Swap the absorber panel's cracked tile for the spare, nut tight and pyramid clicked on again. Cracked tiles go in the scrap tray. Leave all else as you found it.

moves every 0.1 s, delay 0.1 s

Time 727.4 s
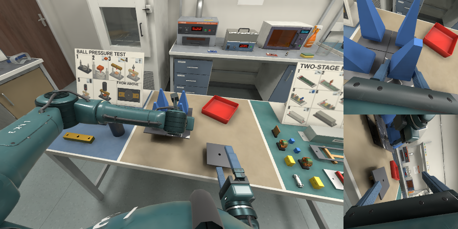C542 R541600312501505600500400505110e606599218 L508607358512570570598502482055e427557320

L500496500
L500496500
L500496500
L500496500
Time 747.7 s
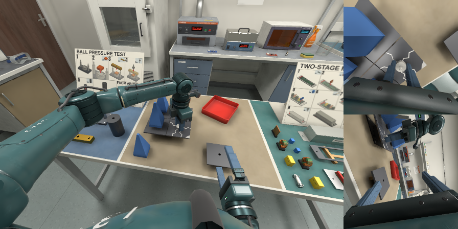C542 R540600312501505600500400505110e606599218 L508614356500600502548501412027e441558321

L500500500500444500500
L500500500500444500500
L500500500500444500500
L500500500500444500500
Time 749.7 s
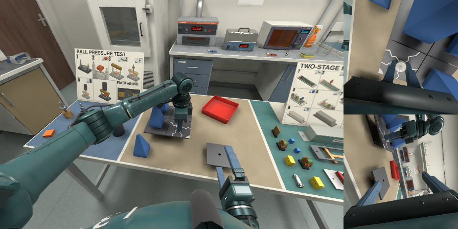C542 R540600312501505600500400505110e606599218 L507614355499600499503501600027e445570317

hold
hold
hold
hold
L500500500500513500500
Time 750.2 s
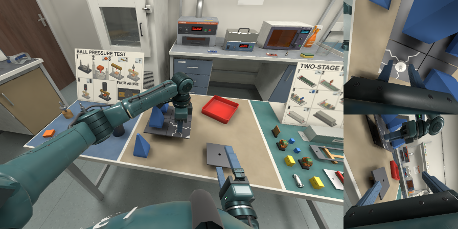C542 R540600312501505600500400505110e606599218 L507614355499600499503501600042e445570317

L500500500500537500500
L500500500500554500500
L500500500500558500500
L499500500500559500500
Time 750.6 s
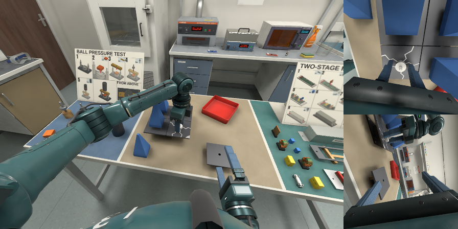C542 R540600312501505600500400505110e606599218 L508614356498600499549501587042e444569318

L499500500500559500500
L500501500500560500500
L500500500500559500500
L501499500500558501500
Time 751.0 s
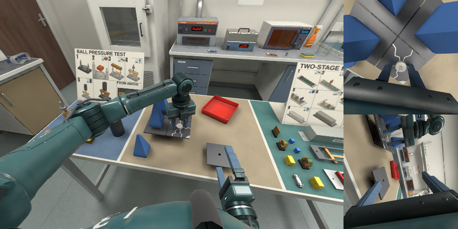C542 R541601310501505600500400505110e606600217 L508615354499600501599501516042e443567318

L501500500500558501500
L500500500499559500500
L499500500499560500500
L500500501500559500500
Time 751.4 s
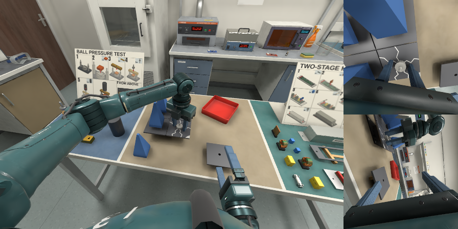C542 R540600312501505600500400505110e606599218 L508614356499600502575502433042e442563320

L500500501500558500500
L500500500500546500500
L500500499500522500500
L500500500
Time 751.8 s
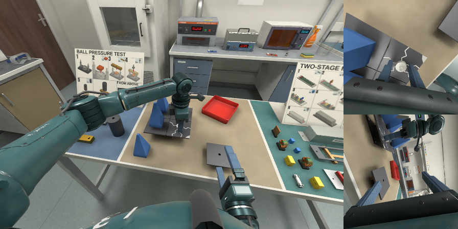C542 R540600312501505600500400505110e606599218 L508614356501600501502501400042e441561321

hold
hold
hold
L500500500500500500496
hold
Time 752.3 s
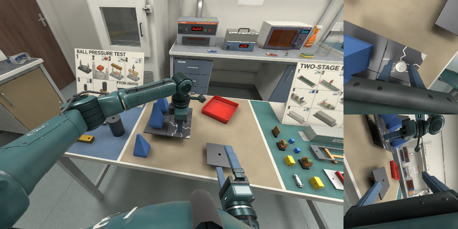C542 R540600312501505600500400505110e606599218 L508614356501600502497502400042e441561321

L500500500500500500496
L500500500500500500496
L500500500500500500496
L500500500500500500496
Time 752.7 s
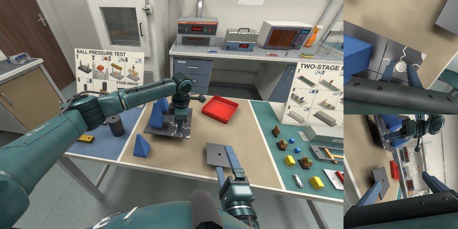C542 R540600312501505600500400505110e606599218 L508614356501600502497502400034e441561321

L500500500500500500496
L500500500500500500496
L500500500500500500496
hold
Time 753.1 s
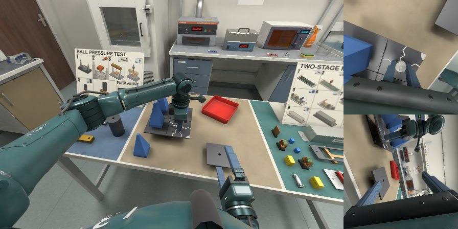C542 R541600312501505600500400505110e606599218 L508614356501600501497501400027e441561321

L500500500500500500496
hold
L500500500500500500505
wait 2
L500500500500488500500
L500500500500468500500
L500500500500454500500
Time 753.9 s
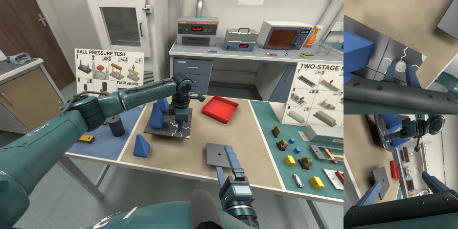C542 R540600312501505600500400505110e606599218 L508614356501600501511501401027e441561320

L500500500501450500500
L500500500501449500500
L500500500500448500500
L500500500500448500500
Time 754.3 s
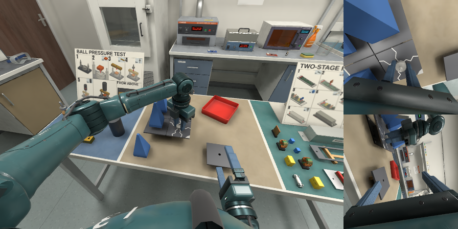C542 R540600312501505600500400505110e606599218 L508614356499600501576501435027e442564319

L500500500500449500500
L500500500500449500500
L500500500500460500500
L500500500500481500500
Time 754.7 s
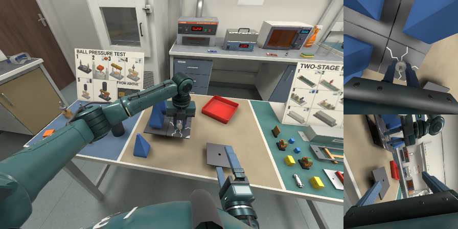C542 R540600312501505600500400505110e606599218 L508614356499600501600501505027e444568318

hold
hold
L500499500
L500498500
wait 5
L500498500500500500515
hold
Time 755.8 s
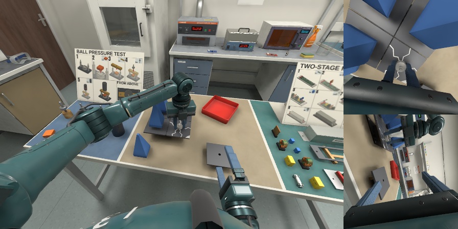C542 R540600312501505600500400505110e606599218 L508614356499600501599501514027e444569318

hold
hold
hold
hold
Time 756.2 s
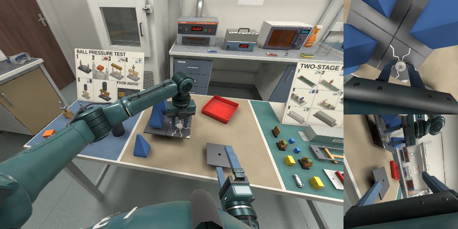C542 R540600312501505600500400505110e606599218 L508613356499600501599501514042e444569318

L500501500500500500497
L500502500500500500494
L500502500500500499500
L500502499
hold
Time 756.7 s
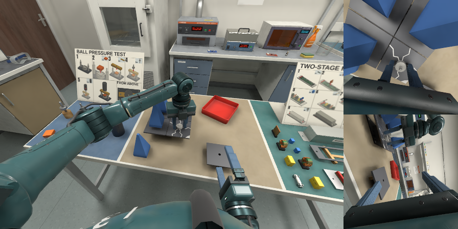C542 R541600312501505600500400505110e606599218 L508614356499600501599501514036e444569318

hold
hold
L500500500500500500496
hold
L500500500500500500496
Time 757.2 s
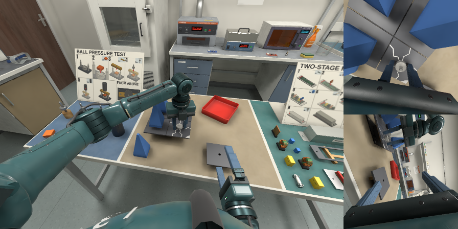C542 R540600312501505600500400505110e606599218 L508614356499600501599500514032e444570318

hold
L500500500500500500496
hold
hold
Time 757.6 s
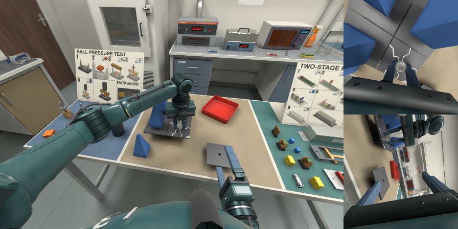C542 R540600312501505600500400505110e606599218 L508614356499600501599500514027e444570318

L500500500500500500496
hold
hold
L500500500500500500505
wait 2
L500500500500495500500
L500500500500487500500
L500500500500481500500
L500500500500480500500
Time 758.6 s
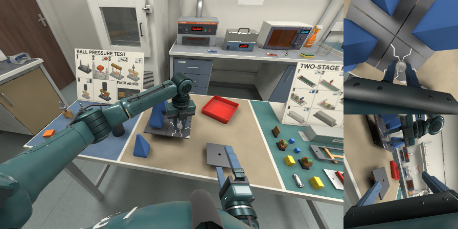C542 R540600312501505600500400505110e606599218 L508614356499600501597500523027e444570317

L500500500500480500500
L500500500500480500500
L500500500500479500500
L500500500500480500500
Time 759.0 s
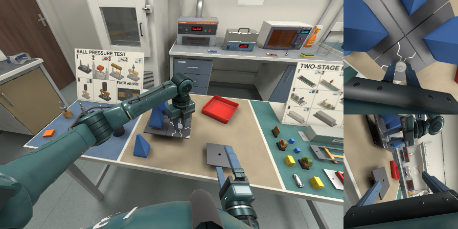C542 R540600312501505600500400505110e606599218 L508614356499600500585500552027e445572317

L500500500500480500500
L499500500500480500500
L499500500500480500500
L499500500500480500500
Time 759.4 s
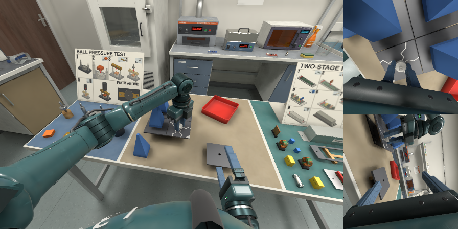C542 R541600312501505600500400505110e606599218 L508614356499600500566500575027e446574316

L500500500500480500500
L500500500500481500500
L500500500500488500500
hold
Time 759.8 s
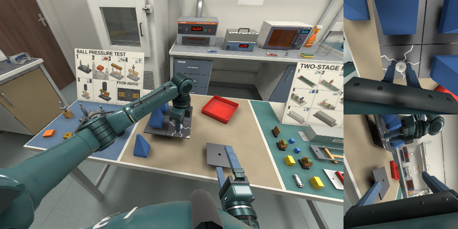C542 R540600312501505600500400505110e606599218 L508614356499600500540500592027e447575315

hold
L500500500500497500500
L500500500500481500500
L500500501500463500500
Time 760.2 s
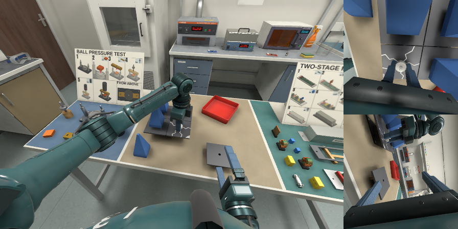C542 R540600312501505600500400505110e606599218 L508614355499600500535500594027e447576315

L500500501500459500500
L500500500500474500500
L500500500500491500500
hold
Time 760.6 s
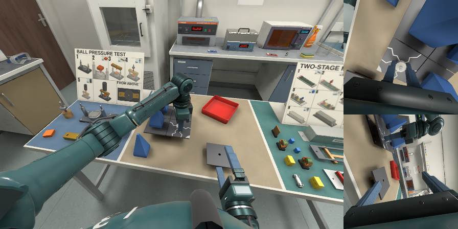C542 R541600312501505600500400505110e606599218 L508614356499600499487500599027e450579313

hold
L500500500500500500515
hold
hold
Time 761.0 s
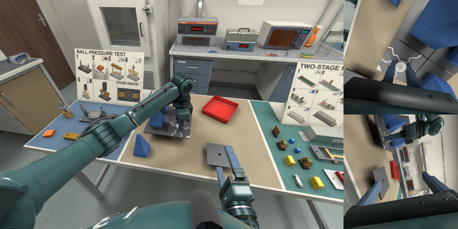C542 R540600312501505600500400505110e606599218 L508614355499600499485500599031e450579313

hold
hold
hold
L500500500500514500500
L500500500500537500500
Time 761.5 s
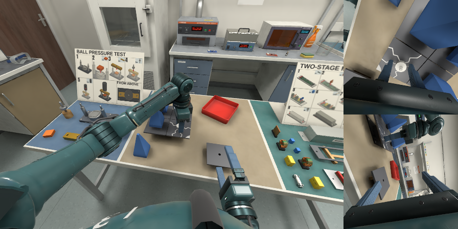C542 R540600312501505600500400505110e606599218 L508614355499600499485500599042e450579313

L499500500500553500500
L499500500500559500500
L500500501500559500500
L500499501500559500500
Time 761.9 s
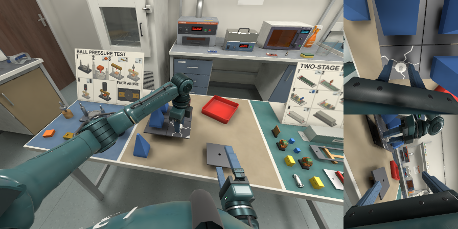C542 R540600312501505600500400505110e606599218 L508614356499600500553500585042e447576315

L500500500500560500500
L500500499500559500500
L500500499500559500500
L500500500500559500500
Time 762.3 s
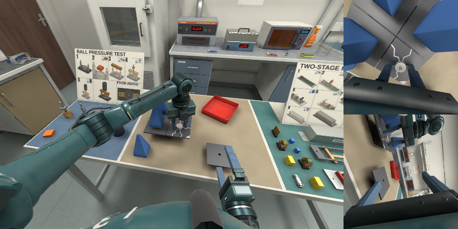C542 R540600312501505600500400505110e606599218 L508614356499600501599500512042e445572317

L500500500500560500500
L500499500500559500500
L500500500500559500500
L500500501500558500500
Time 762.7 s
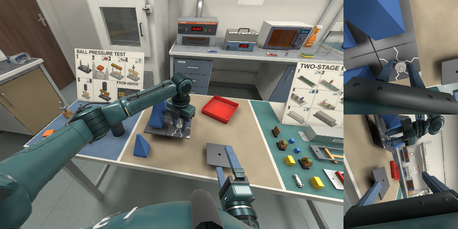C542 R540600312501505600500400505110e606599218 L508614356501600501571500429042e443568318

L499500500500545501500
L500500500500522500500
hold
L500500500
